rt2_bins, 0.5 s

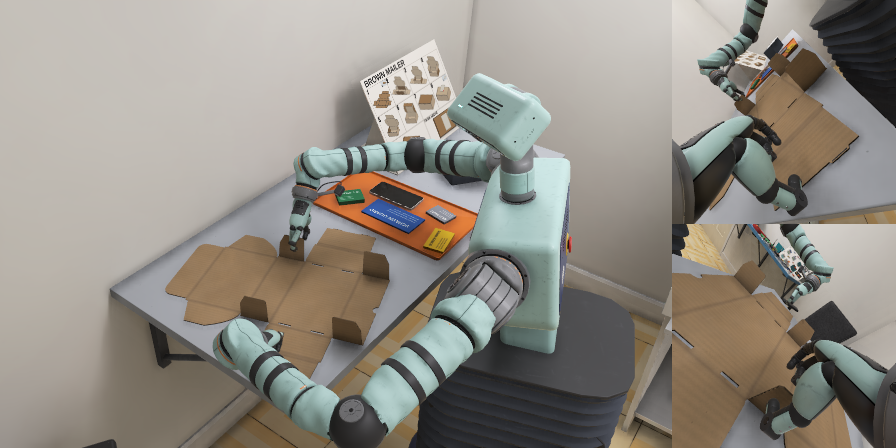R 551 -86 57, 1 10 -99, 3 99 10, 30, tips 13 10 91, 13 69 91, 5 37 63. L 473 266 26, 0 -10 -99, -4 99 -10, 30, tips 13 -10 91, 13 -68 91, 5 -36 62. Base. Camera 26 1156 1098, 27 -77 -59, -94 -33 0

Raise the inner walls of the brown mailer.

0 87 66 134 128 128 128 159 128 128 128 128 128 128 128 128 128 126 131 134 127 128 130 160 128 128 128 128 128 128 128 128 128 128 128 128
